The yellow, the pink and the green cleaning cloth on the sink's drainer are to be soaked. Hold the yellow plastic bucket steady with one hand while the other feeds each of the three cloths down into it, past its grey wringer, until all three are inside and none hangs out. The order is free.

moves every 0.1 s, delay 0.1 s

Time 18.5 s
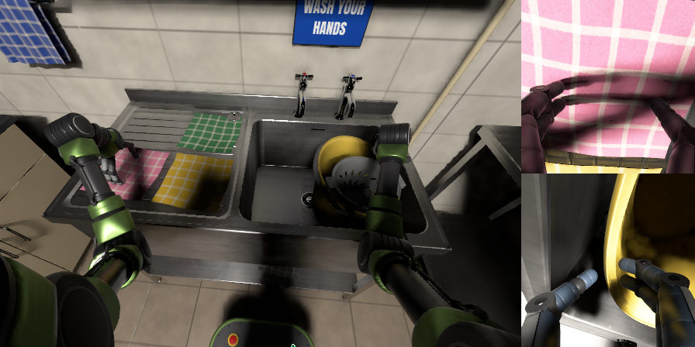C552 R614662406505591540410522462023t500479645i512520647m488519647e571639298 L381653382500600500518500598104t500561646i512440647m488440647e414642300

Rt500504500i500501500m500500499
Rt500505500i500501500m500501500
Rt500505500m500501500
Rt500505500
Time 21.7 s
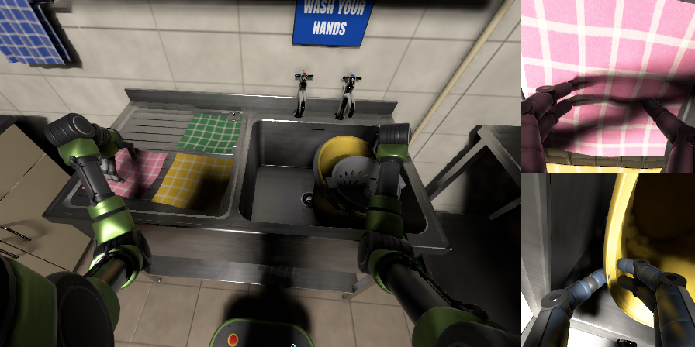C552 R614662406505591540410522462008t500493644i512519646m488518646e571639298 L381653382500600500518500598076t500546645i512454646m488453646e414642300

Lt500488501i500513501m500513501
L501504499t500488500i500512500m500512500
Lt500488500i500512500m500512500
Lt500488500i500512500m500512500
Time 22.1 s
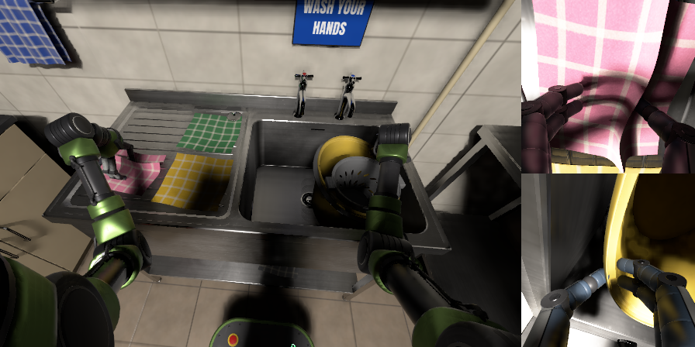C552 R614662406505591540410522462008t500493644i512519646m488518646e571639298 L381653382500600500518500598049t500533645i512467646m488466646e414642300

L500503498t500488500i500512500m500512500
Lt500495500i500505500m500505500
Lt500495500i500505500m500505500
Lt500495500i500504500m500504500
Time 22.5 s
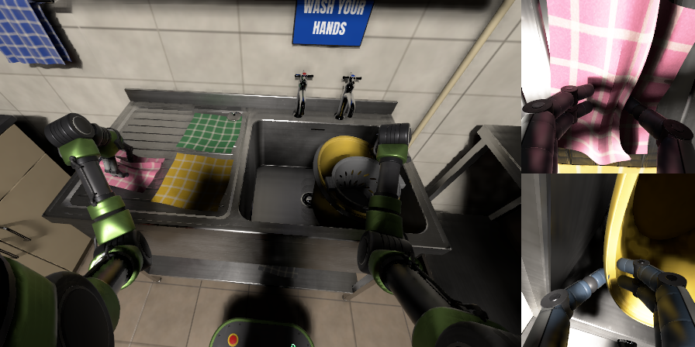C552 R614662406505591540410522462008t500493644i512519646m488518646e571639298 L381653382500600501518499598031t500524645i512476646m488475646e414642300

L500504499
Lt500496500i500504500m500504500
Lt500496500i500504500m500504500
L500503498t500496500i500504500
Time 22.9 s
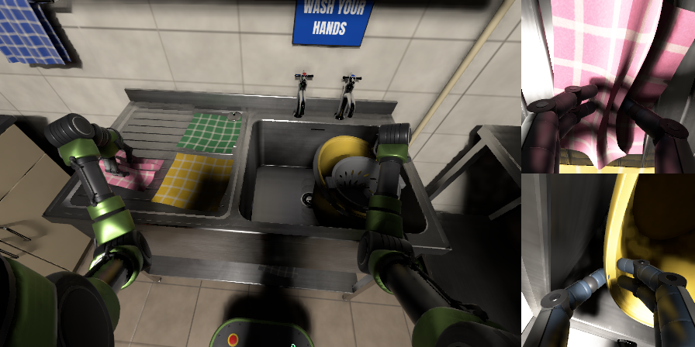C552 R614662406505591540410522462008t500493644i512519646m488518646e571639298 L381653382500600501518499598022t500519645i512480646m488479646e414642300

Li500504501m500504501
Lt500497501i500504501
Lt500497501i500504501m500504501
Lt500496500i500505500m500504500
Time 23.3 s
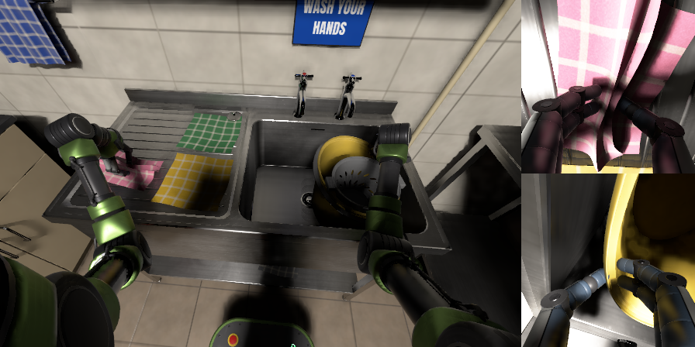C552 R614662406505591540410522462008t500493644i512519646m488518646e571639298 L381653382500600501518499598013t500514645i512486647m488484647e414642300

L500504499t500495500i500505500m500505500
Lt500495500i500505500m500505500
Li500505500m500504500
Lt500496500i500504500m500504500
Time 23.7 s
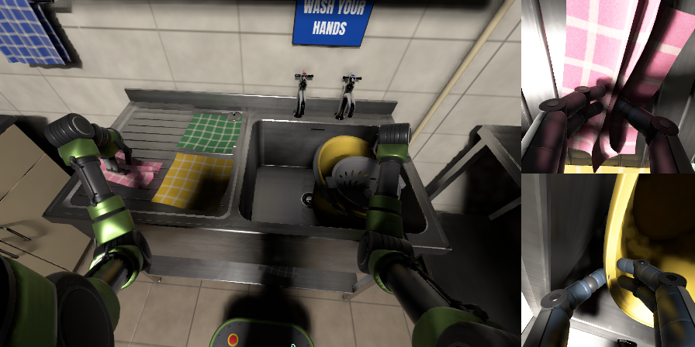C552 R614662406505591540410522462008t500493644i512519646m488518646e571639298 L381653382500600501518499598003t500509645i512491646m488489646e414642300

Lt500496500i500505500m500504500
Lt500501500i500505500m500505500
Lt500501500i500506500m500505500
Li500501500m500506500
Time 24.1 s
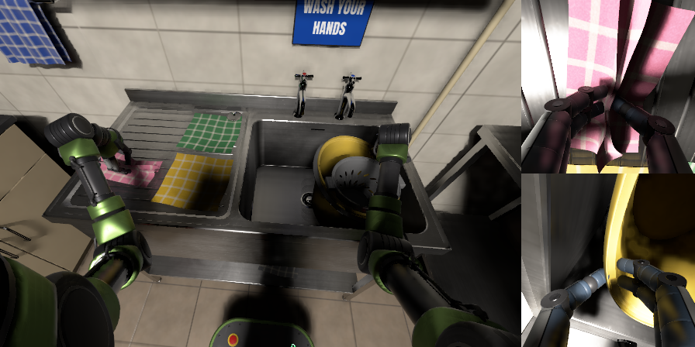C552 R614662406505591540410522462008t500493644i512519646m488518646e571639298 L381653382500600501518499598000t500511646i512494647m488492647e414642300

Lm500506500
Li500499499m500506499
Lt500494498i500506498m500504498
Lt500489495i500511496m500508496
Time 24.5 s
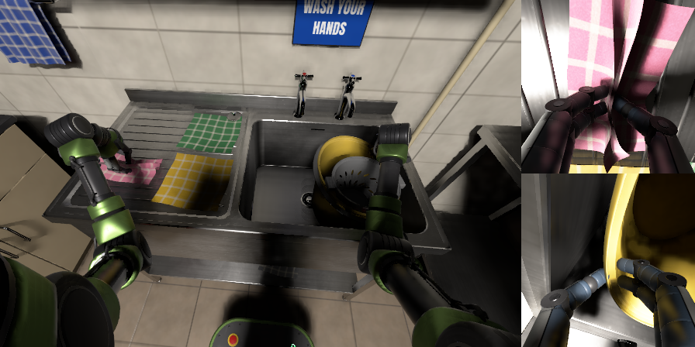C552 R614662406505591540410522462008t500493644i512519646m488518646e571639298 L381653382500600501518499598000t500511646i512494647m488494647e414642300

Lt500484492i500515494m500511494
Lm500512494
Rt500511495i500487496
hold
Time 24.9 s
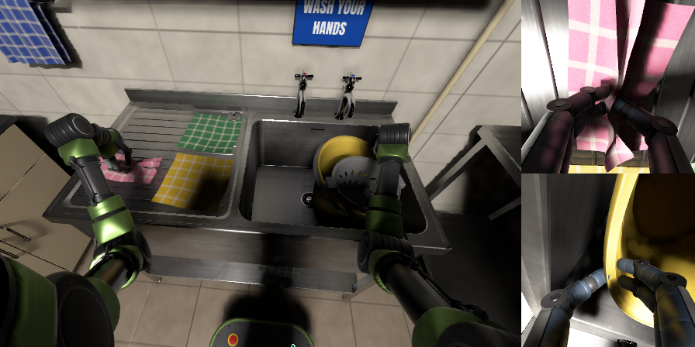C552 R614662406505591540410522462008t500493645i512518646m488518646e571639298 L381653382500600501518499598000t500510645i512495647m488494646e414642300

L500500499500500500500t500483492i500514494m500513494
L500498499t500476487i500519490m500518491
L500495499t500476486i500520489m500519490
L501485499t500476486
L503471499501500499500
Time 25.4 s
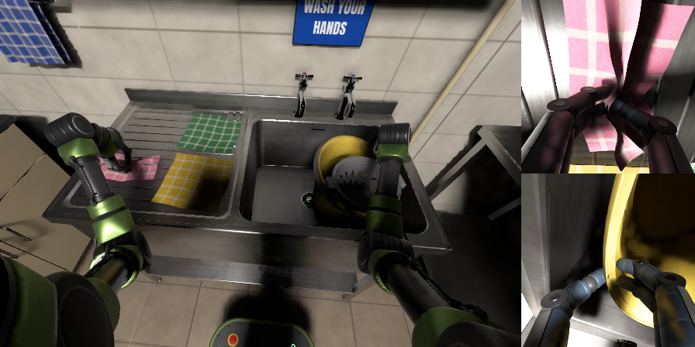C552 R614662406505591540410522462008t500492645i512518646m488517646e571639298 L381651382500600501518500598000t500509645i512495646m488495646e414642300

L506455499503500499500
L509444498505500499500
L513439499506500499500
L518438500507500500500
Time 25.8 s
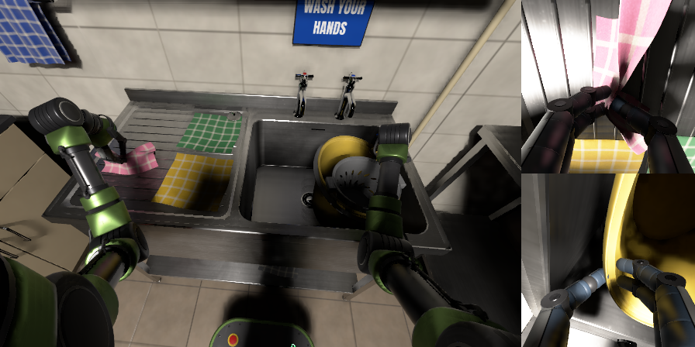C552 R614662406505591540410522462008t500492645i512518646m488517646e571639298 L384633382501600506518494598000t500509645i512495646m488496646e412638305

L524441501506500500500
L530446502506500499500
L529457501504500499500
L524468501503500499500
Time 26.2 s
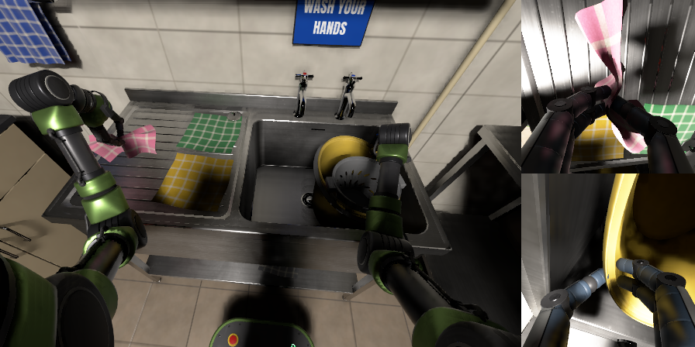C552 R615662406505591540410522462008t500492645i512518646m488517646e571639298 L392618383501599512518488598000t500509645i512495646m488496646e412632311

L515481501
L507490500501500500500
hold
hold
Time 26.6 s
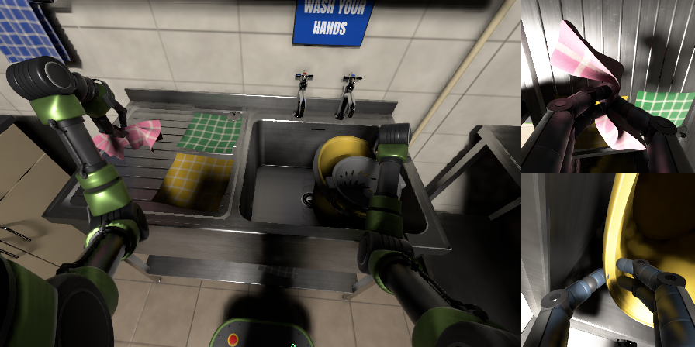C552 R614662406505591540410522462008t500492645i512518646m488517646e571639298 L396613383501599514518486597000t500509645i512495646m488496646e413630313

hold
hold
hold
hold
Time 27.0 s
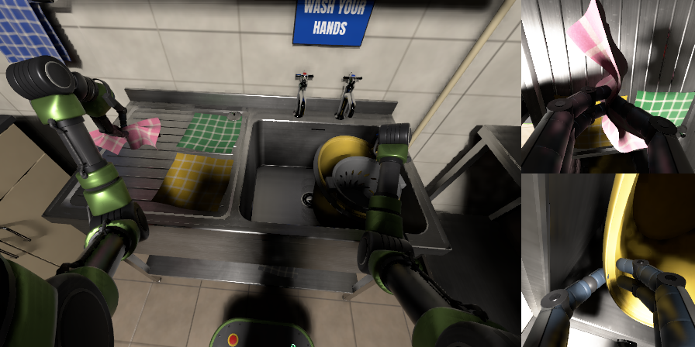C552 R614662406505591540410522462008t500492645i512518646m488517646e571639298 L396613383501599514518486597000t500509645i512495646m488496646e413630313

hold
hold
hold
hold
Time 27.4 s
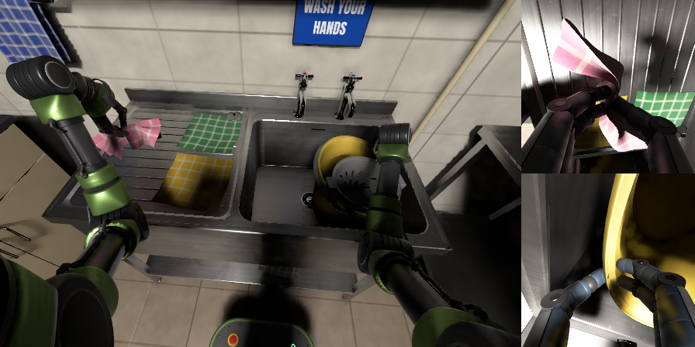C552 R614662406505591540410522462008t500492645i512518646m488517646e571639298 L396613383501599514518486597000t500509645i512495646m488496646e413630313

hold
hold
hold
hold
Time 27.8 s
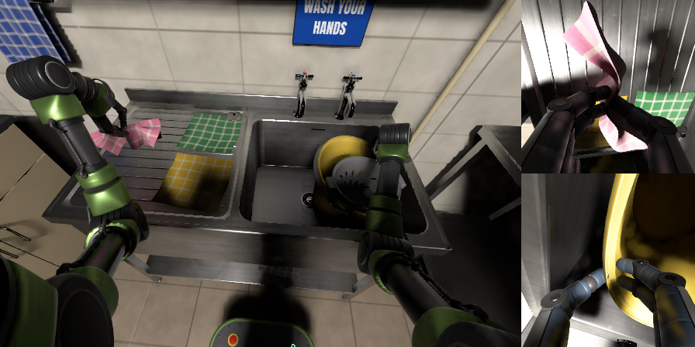C552 R614662406505591540410522462008t500492645i512518646m488517646e571639298 L396613383501599514518486597000t500509645i512495646m488496646e413630313

hold
hold
hold
hold
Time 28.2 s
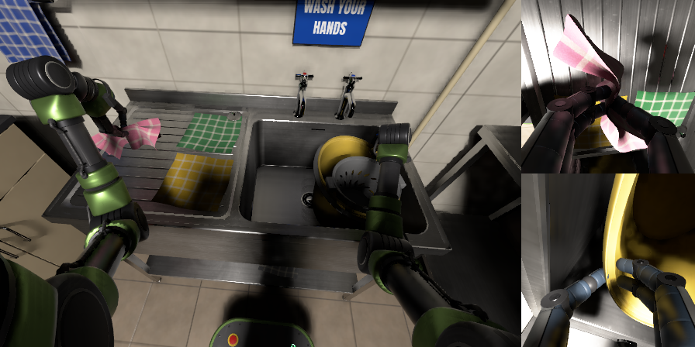C552 R614662406505591540410522462008t500492645i512518646m488517646e571639298 L396613383501599514518486597000t500509645i512495646m488496646e413630313

hold
hold
hold
hold
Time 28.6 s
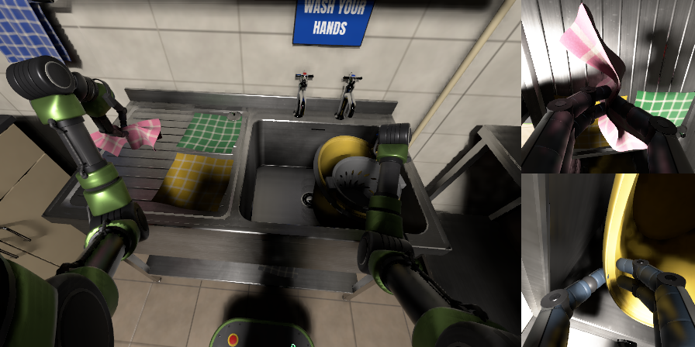C552 R614662406505591540410522462008t500492645i512518646m488517646e571639298 L396613383501599514518486597000t500509645i512495646m488496646e413630313

hold
hold
hold
hold
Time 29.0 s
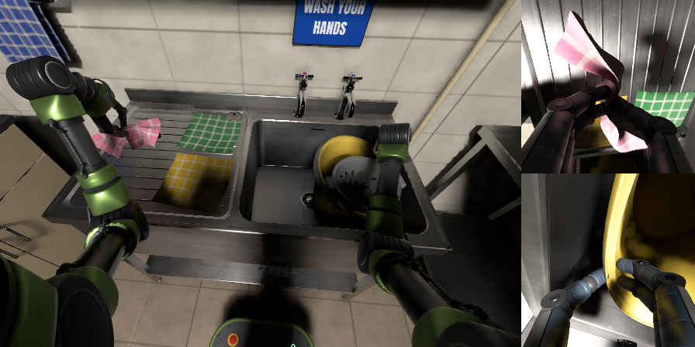C552 R614662406505591540410522462008t500492645i512518646m488517646e571639298 L396613383501599514518486597000t500509645i512495646m488496646e413630313

hold
hold
hold
hold
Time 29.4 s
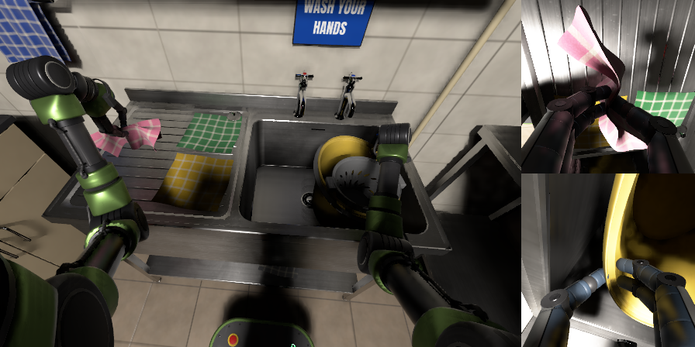C552 R614662406505591540410522462008t500492645i512518646m488517646e571639298 L396613383501599514518486597000t500509645i512495646m488496646e413630313

hold
hold
hold
hold
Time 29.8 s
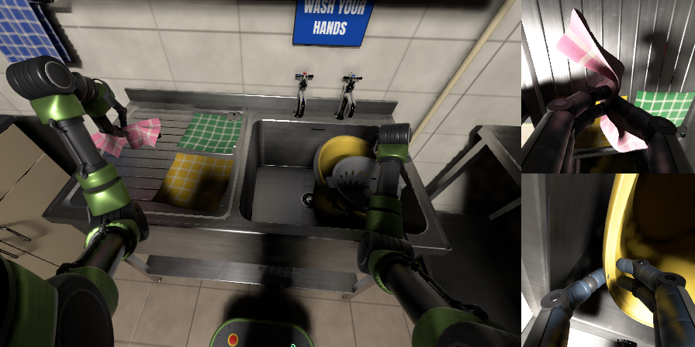C552 R614662406505591540410522462008t500492645i512518646m488517646e571639298 L396613383501599514518486597000t500509645i512495646m488496646e413630313

Rt500512494i500488495m500491497 L510500500501502499500
L521500501501504498500
L539500504501508497500
L554500507501511496500
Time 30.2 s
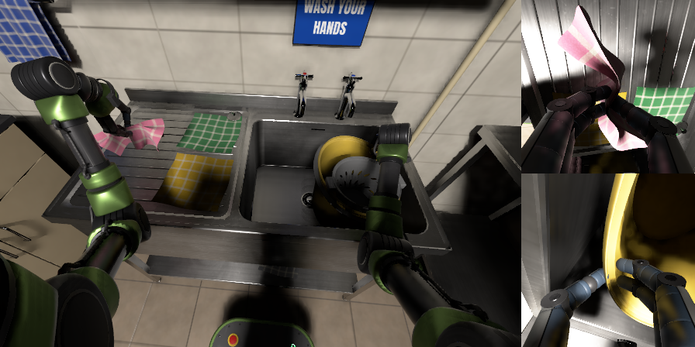C552 R615662406505591540410522462008t500492645i512518646m488517646e571639298 L402613384503599514522485597000t500509645i512495646m488496646e415631314

L565500509502513495500
L570500510503513495500
L571499510503513495500
L571499509503513495500
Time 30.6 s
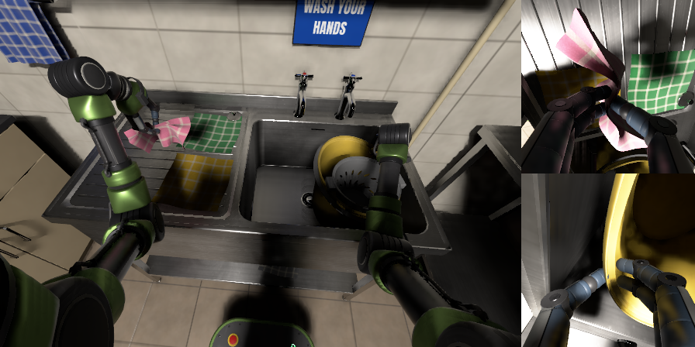C552 R614662406505591540410522462008t500492645i512518646m488517646e571639298 L424613387511598516535482592000t500509645i512495646m488496646e425633315

L571499509503514494500
L570500508504514494500
L569500509504514494500
L568499509505513495500
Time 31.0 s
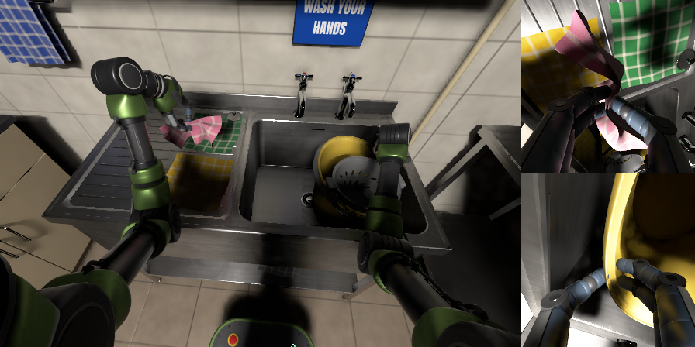C552 R614662406505591540410522462008t500492645i512518646m488517646e571639297 L451613391520596517549475583000t500509645i512495646m488496646e435634316

L568499508505513495500
L569499507505513495500
L568500507505513495500
L568500508505513495500
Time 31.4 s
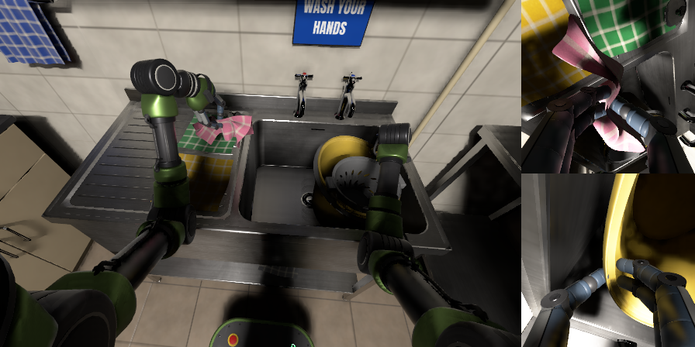C552 R614662406505591540410522462008t500492645i512518646m488517646e571639297 L471613394527595518558469575000t500509645i512495646m488496646e444634317

L568499509505512495500
L569498510505509496500
L570499510504507497500
L570500509503505498500
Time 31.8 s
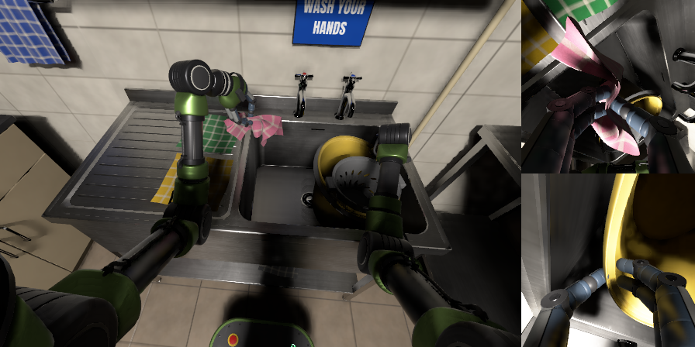C552 R614662406505591540410522462008t500492645i512518646m488517646e571639297 L497613398533592519566462565000t500509645i512495646m488496646e455632317

L570500508502503498500
L570499507502502498500
L570499506502502498500
L571499506502503498500
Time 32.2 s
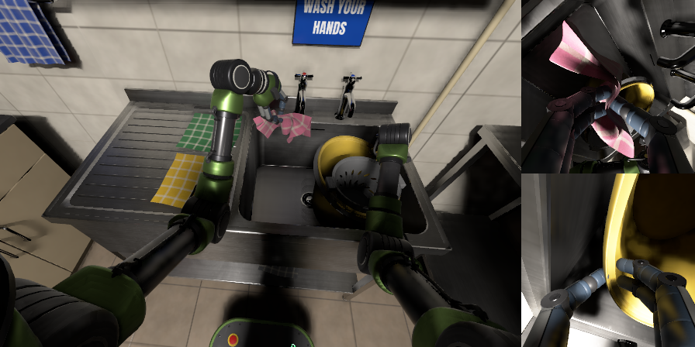C552 R614662406505591540410522462008t500492645i512518646m488517646e571639297 L521614400535591520567461563000t500509645i512495646m488496646e466628318

L571500507502503499500
L571500509502503499500
L571501509502502499500
L571501509502502498500
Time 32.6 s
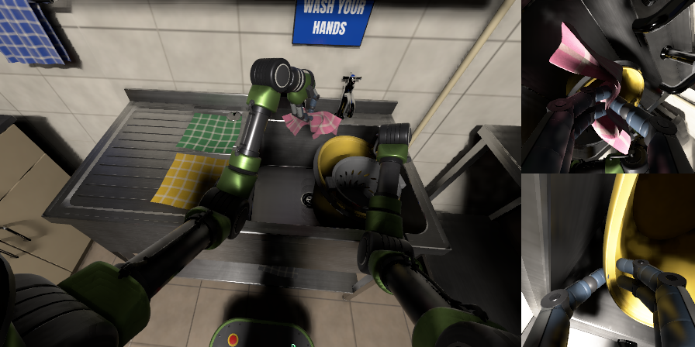C552 R614662406505591540410522462008t500492645i512518646m488517646e571639297 L545614403537591520569459560000t500509645i512495646m488496646e478621319

L570501509502502498500
L569501509502502498500
L565506508502502499500
L560513507
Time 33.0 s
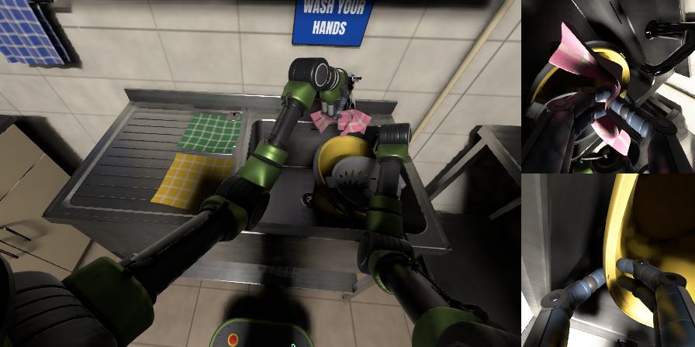C551 R618659403505591540410522461008t500492645i512518646m488517646e575637294 L572613403538590520570458558000t500509645i512495646m488496646e493607316

L551522506
L539531506
L523543504
L509553502
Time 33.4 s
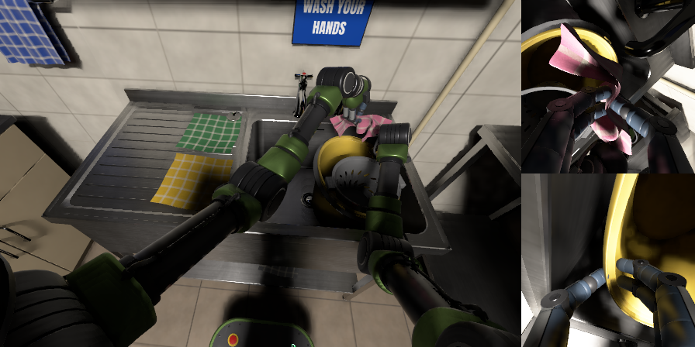C551 R618659403505591540410522461008t500492645i512518646m488517646e575637294 L585622405538590520570458558000t500509645i512495646m488496646e500599316

L500560500
L496562498
L494559497
L492556495
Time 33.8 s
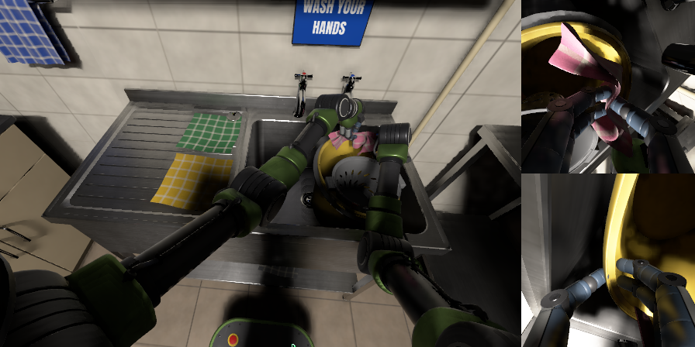C551 R618659403505591540410522461008t500492645i512518646m488517646e575637294 L585645405538590521570457558000t500509645i512495646m488496646e499604314

Rt500513494i500489497m500490497 L490551494
L489550492
L489548490
L490547490
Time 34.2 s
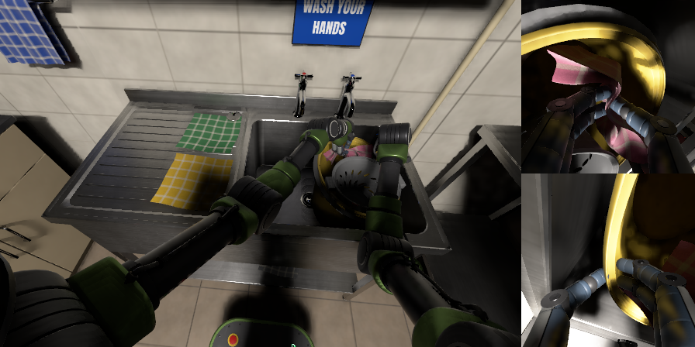C551 R618659403505591540410522461008t500492645i512518646m488517646e575637294 L582660404538590521569457558000t500509645i512495646m488496646e497609312

L491539491
L493528493
L495515495
hold
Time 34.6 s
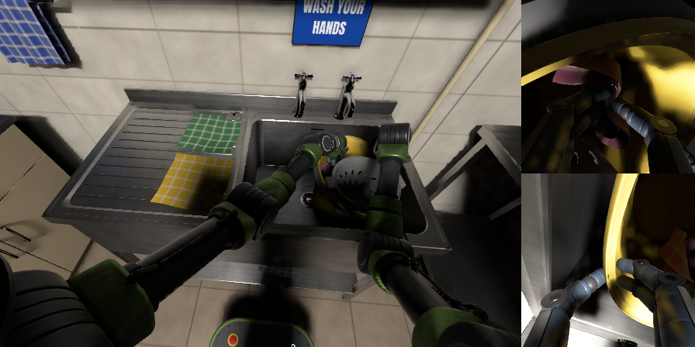C551 R618659403505591540410522461008t500492645i512518646m488517646e575637294 L580672402539590521569457558000t500509645i512495646m488496646e496612311

hold
L498499498
hold
hold
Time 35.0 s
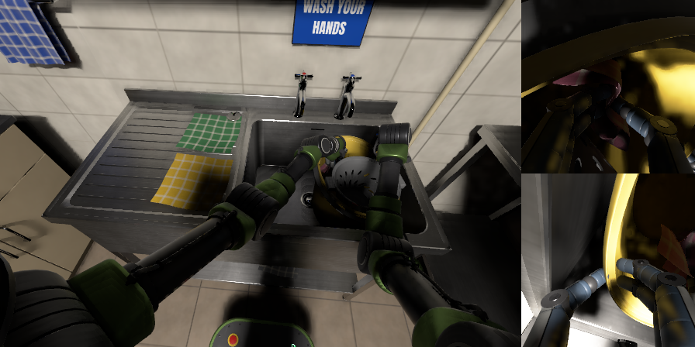C551 R618659403505591540410522461008t500492645i512518646m488517646e575637294 L580672402538590521569457558000t500509645i512495646m488496646e496612311

hold
hold
hold
L497497497
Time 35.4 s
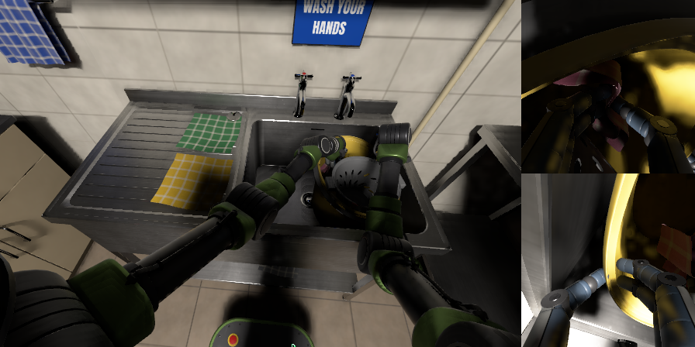C551 R618659403505591540410522461008t500492645i512518646m488517646e575637294 L580672402538590521569457558000t500509645i512495646m488496646e496612311

L497496497
hold
hold
hold
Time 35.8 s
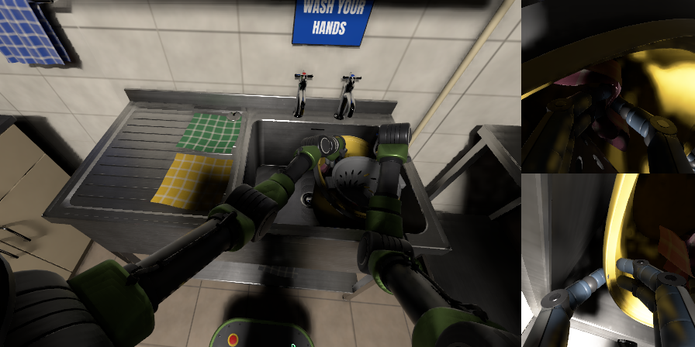C551 R618659403505591540410522461008t500492645i512518646m488517646e575637294 L580672401538590521569457558000t500509645i512495646m488496646e495613311

hold
hold
hold
Lt500478487i500519490m500517491
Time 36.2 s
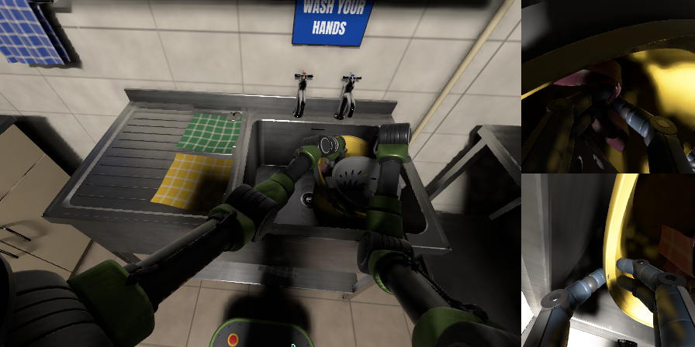C551 R618659403505591540410522461008t500492645i512518646m488517646e575637294 L580672402538590521569457558000t500509645i512495646m488496646e495613311

Lt500487493i500509495m500508495
Lt500502499i500494499m500494499
Lt500511501i500486500m500486501
Lt500513501i500485500m500485501
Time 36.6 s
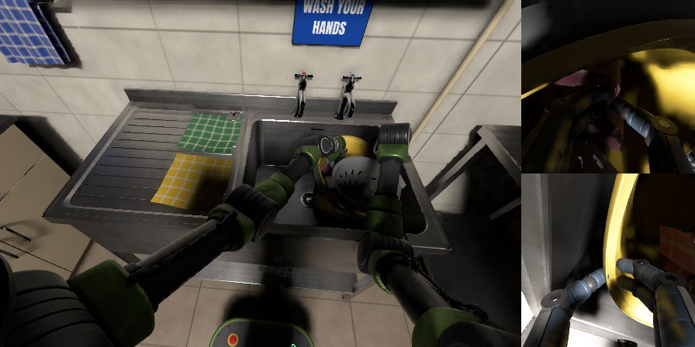C551 R618659403505591540410522461008t500492645i512518646m488517646e575637294 L580672402538590521569457558002t500511644i512491645m488491645e495613311

Lt500511502i500488501
Lt500504501i500495501m500495501
Lm500499500
Lt500506500i500494500m500494500
